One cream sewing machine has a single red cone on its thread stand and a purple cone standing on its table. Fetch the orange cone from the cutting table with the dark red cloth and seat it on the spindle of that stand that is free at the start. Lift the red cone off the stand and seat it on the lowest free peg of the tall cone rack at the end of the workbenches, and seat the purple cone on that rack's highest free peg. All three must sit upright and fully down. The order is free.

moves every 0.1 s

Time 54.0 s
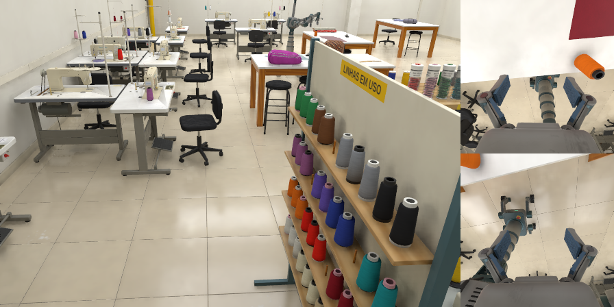C525 R918703999501600500492500400096e878684999 L973701999501600500492500400096e931681999

R499498501 L499499501
L498500500499501499500
L496501499497503497500e498501507
L494503497496506494500e497499512
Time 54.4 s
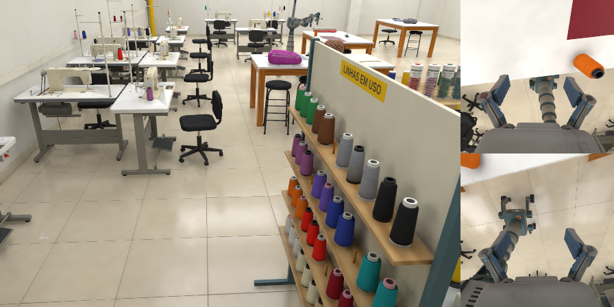C525 R918703999501600500492500400096e878684999 L972702999505600497487497401096e930680999

L493505495495508492500e494498518
L492507494493509491500e494498519
L491507493492510490500e493503521
L489510492492511490500e494512519
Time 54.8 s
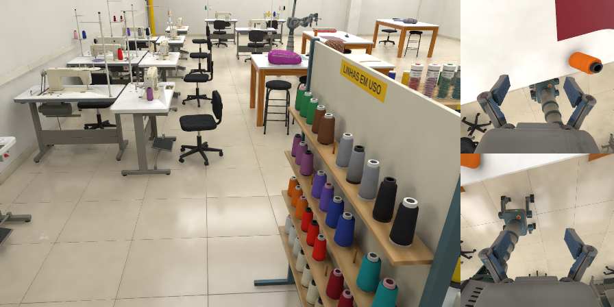C525 R918703999501600500492500400096e878684999 L969706999517598487474491404096e928680999

L490509491491512489500e494514517
L490509491491512489500
L489509492491512489500e493521516
L489509492491511489500e493525514
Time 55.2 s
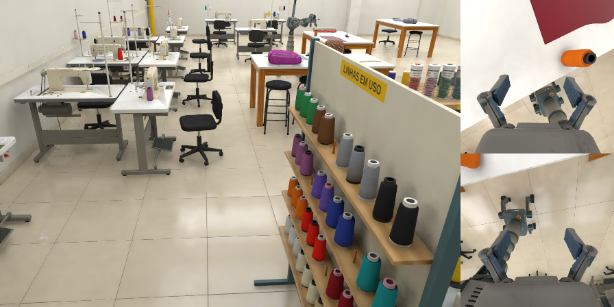C525 R918703999501600500492500400096e878684999 L965710999529591471456486412096e925687999

L490509492491511489500
L490508491491512489500
L489508491491512489500
L489508491491511489500
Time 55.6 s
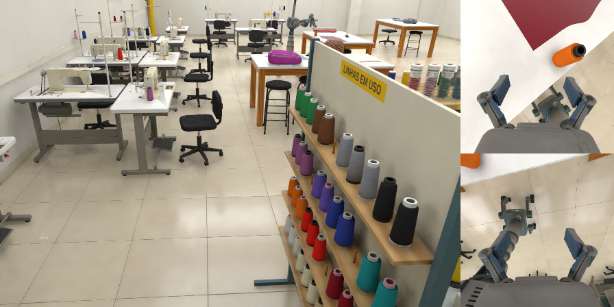C525 R918703999501600500492500400096e878684999 L961714999537581454439484423096e921696999

L489509491491511489500
L489509492492512489500
L489509492492512489500
L489508491491512489500
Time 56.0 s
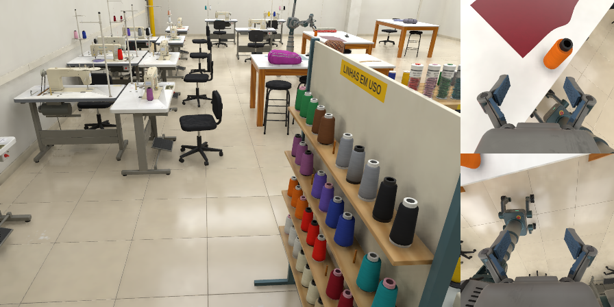C525 R918703999501600500492500400096e878684999 L957719999540568439424487436096e916704999

L489508491491511489500
L489508491491511489500
L489508492491512489500
L489508493492511489500
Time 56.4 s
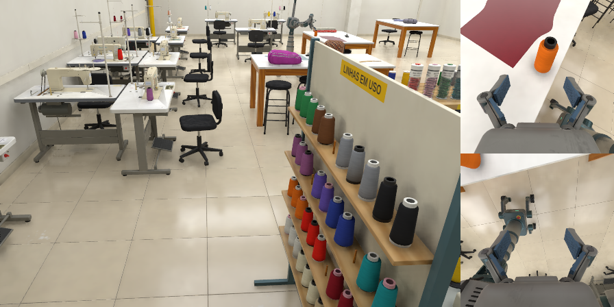C525 R918703999501600500492500400096e878684999 L953723999538553424413493452096e910711999

L490507493493509490500
L491505494494508492500
L494503496495506494500
R499499501 L496502498497504497500
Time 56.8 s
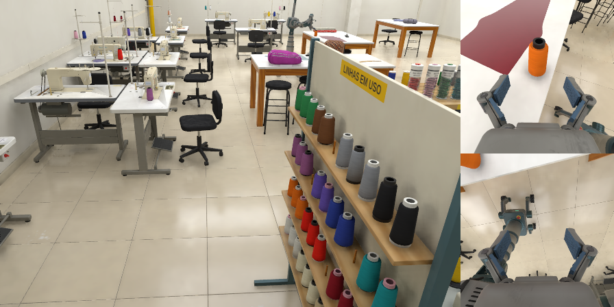C525 R918703999501600500492500400096e878684999 L950725999535543417408500461096e906715999

hold
hold
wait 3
L498497500
hold
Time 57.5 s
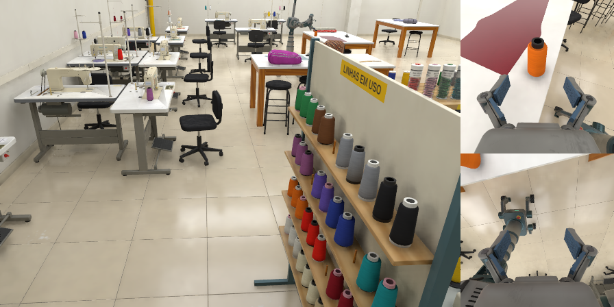C525 R918703999501600500492500400096e878684999 L949725999534543416407500462096e906716999

hold
L499499499
L502503493
L506507484
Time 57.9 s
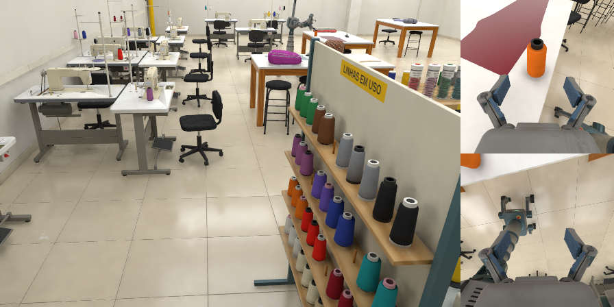C525 R918703999501600500492500400096e878684999 L950726999534543416407500462096e907716999

L510510475
L512513469
L514515465e518513466
L515516464e517512465
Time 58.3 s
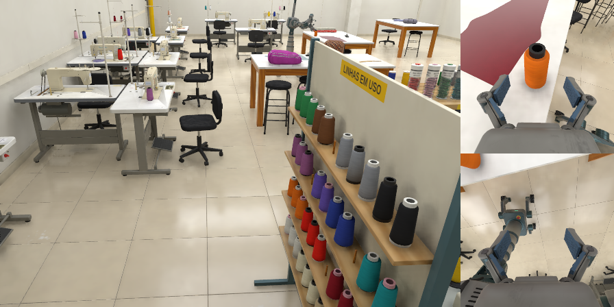C525 R918703999501600500492500400096e878684999 L955732999534543416407499463096e913722999

L514514468
L511512473
L508508480
L505505487
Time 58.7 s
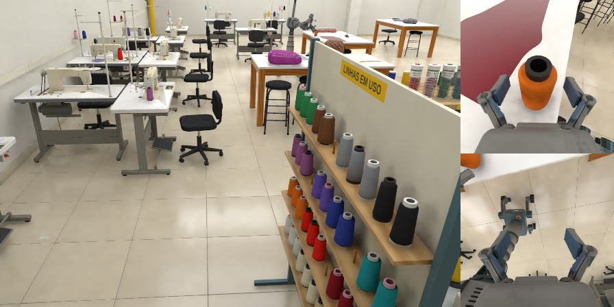C525 R918703999501600500492500400096e878684999 L961738999534543416407500463096e918726999

L502502494
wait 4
L499498501
hold
L499498502
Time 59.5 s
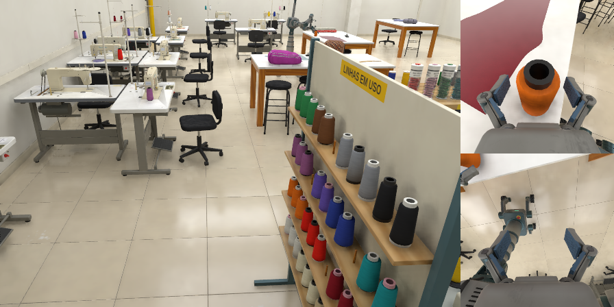C525 R918703999501600500492500400096e878684999 L961739999534543416407500462096e918727999

hold
L499498501
hold
L499498501500500499460
L499498501500500499460
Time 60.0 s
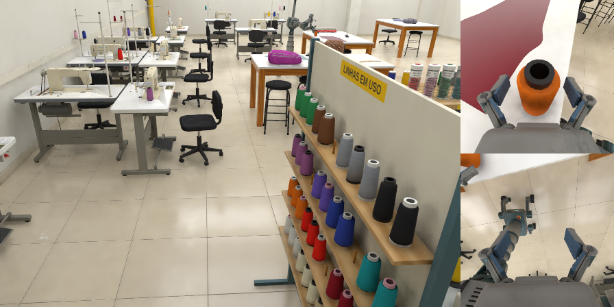C525 R918703999501600500492500400096e878684999 L961738999534543416407500462095e918727999

L499498501499500500460
L499499501499500500460
L499499501500500500460
L498499501500500500490
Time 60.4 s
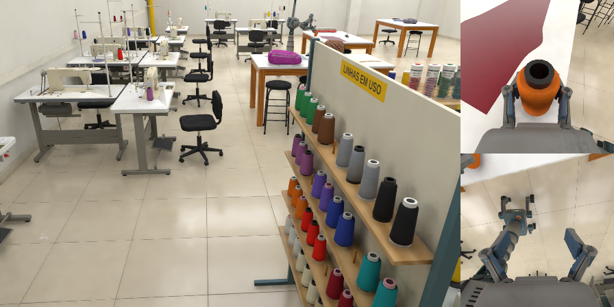C525 R918703999501600500492500400096e878684999 L962738999534542416407500462051e918727999

L498497501500500500490
L499491501500500500490
L499482501
L499472502
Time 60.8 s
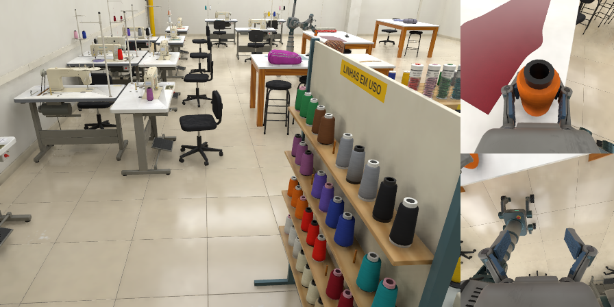C525 R918703999501600500492500400096e878684999 L961735999534542416407500462051e919725999

L498465505
L498458512500499500500
L497456520500497500500
L497457529500493500500e500478519
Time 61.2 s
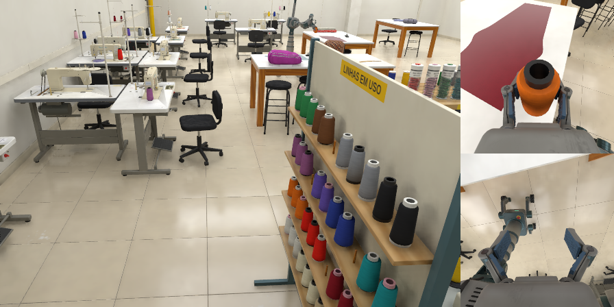C525 R918703999501600500492500400096e878684999 L961719999536542417408500460051e921718999

L496461536500490500500
L496462540500489500500
L496463541500490500500
L497464541500490500500
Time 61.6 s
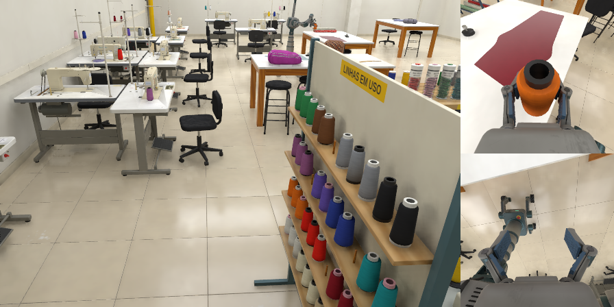C525 R918703999501600500492500400096e878684999 L960703999548542423415500447051e918709999

L497464541500490500500
L496464541500490500500
L496464541500490500500
L496464542500490500500
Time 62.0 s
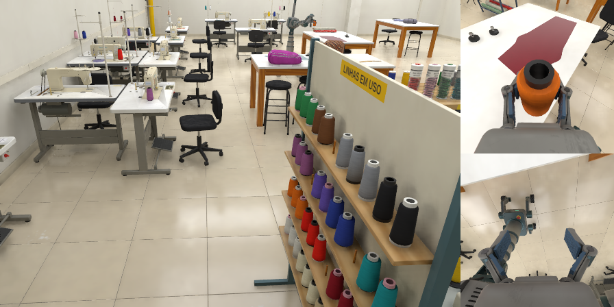C525 R918703999501600500492500400096e878684999 L958689999559542431424500435051e913701999

L496464542500490500500e484477521
L496464541500490500500e483477521
L497464540500490500500
L497467537500491500500
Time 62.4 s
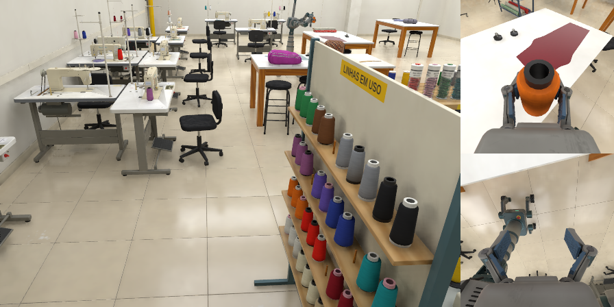C525 R918703999501600500492500400096e878685999 L957674999568542440434500425051e906691999

L497472532500492500500
L498478525500493500500
L498483519500495500500
L499490510
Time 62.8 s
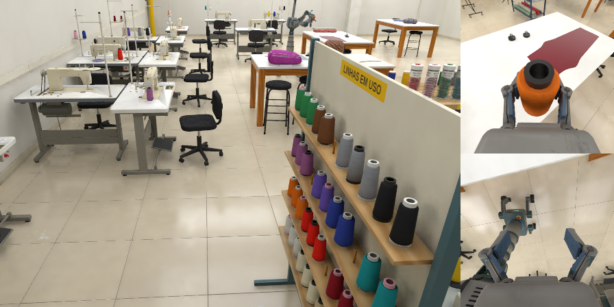C525 R918703999501600500492500400096e878684999 L956665999574542447442500419051e901686999

hold
hold
L499498500
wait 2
L498498500
hold
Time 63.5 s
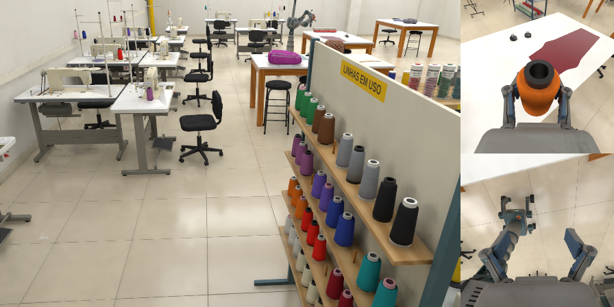C525 R918703999501600500492500400096e878684999 L956664999574542447442500418051e901686999

hold
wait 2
R498498503502501500500
R497498509504503500500
R497497515507504501500
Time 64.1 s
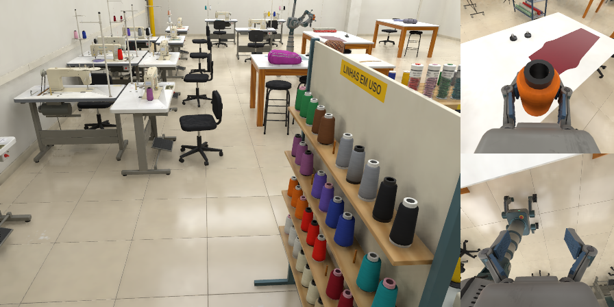C525 R917703999501600504489504401096e878685999 L956664999574542447442500418051e901686999

R496496521511506502500e500498500
R494494526515508503500e498496500
R492491532518510505500e498498499
R490487538521513507500
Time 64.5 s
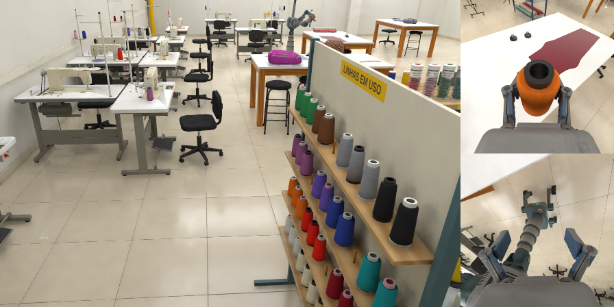C525 R915700999497596527476525406096e878683999 L956664999574542447442500418051e900686999

R489481542523516510500e499499499
R488475545526517513500e498498499
R487467546528519517500e498499499
R487458546530521523500e498499499
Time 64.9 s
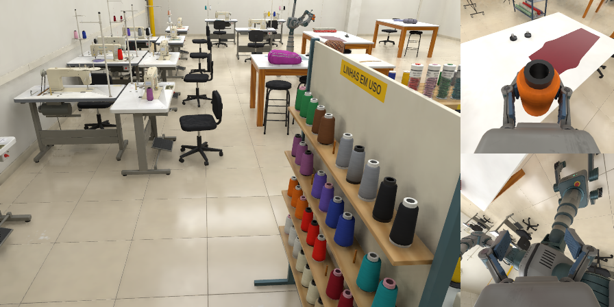C525 R910689999490578561445547431096e878683999 L956664999574542447442500418051e901686999

R489450544531522528500e498498499
R492442540532522533500e497499498
R496435535533522538500e497501498
R502429527533522542500e497499499
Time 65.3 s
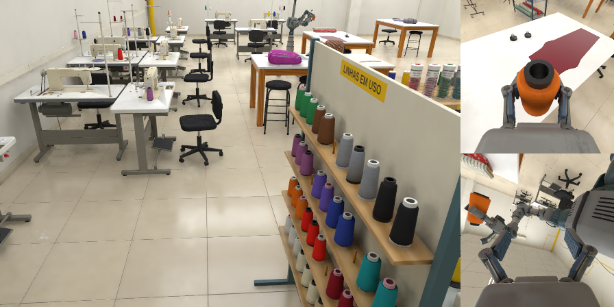C525 R908664999486535592408530474096e877681999 L956664999574542447442500418051e901686999

R509426518533520547500e497499498
R518427508533518551500e497499498
R528431498534516554500e498500498
R536437489534514557500
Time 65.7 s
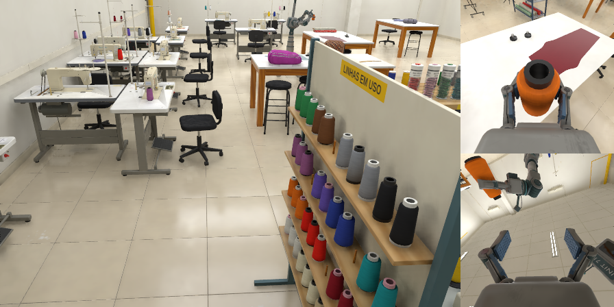C525 R917635999504484599408462498096e876679999 L956664999574542447442500418051e901686999

R540447482534512558500
R542458477535510557500
R542472474534508555500
R543488473533507554500
